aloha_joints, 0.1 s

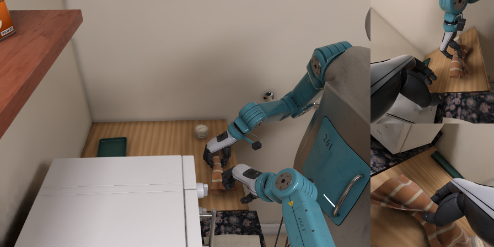R joints -11 36 -14 136 8 -80 39, 339 -256 962, 0 0 -100, 100 -9 0, 10, tips 16 32 124, 21 56 125, 4 57 125. L joints 73 31 -96 130 27 -52 55, 334 -43 1068, 13 -22 -97, -49 84 -26, 35, tips 15 -21 124, 21 -72 125, 4 -71 125. Torso joints 441. Base. Camera 542 472 1704, -10 -79 -60, -99 13 0
[1.280, 0.546, -1.679, 2.272, 0.463, -0.910, 0.962, 0.37, 0.015, -0.021, 0.124, 0.021, -0.072, 0.125, 0.004, -0.071, 0.125, -0.185, 0.622, -0.251, 2.374, 0.136, -1.398, 0.686, 0.10, 0.016, 0.032, 0.124, 0.021, 0.056, 0.125, 0.004, 0.057, 0.125, 0.441, 0.000, 0.000, 0.000]

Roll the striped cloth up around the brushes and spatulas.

[1.280, 0.546, -1.679, 2.271, 0.464, -0.909, 0.962, 0.37, 0.015, -0.021, 0.125, 0.021, -0.072, 0.125, 0.004, -0.072, 0.125, -0.171, 0.611, -0.263, 2.325, 0.123, -1.357, 0.678, 0.00, 0.016, 0.041, 0.122, 0.020, 0.051, 0.123, 0.004, 0.054, 0.124, 0.441, 0.000, 0.000, 0.000]
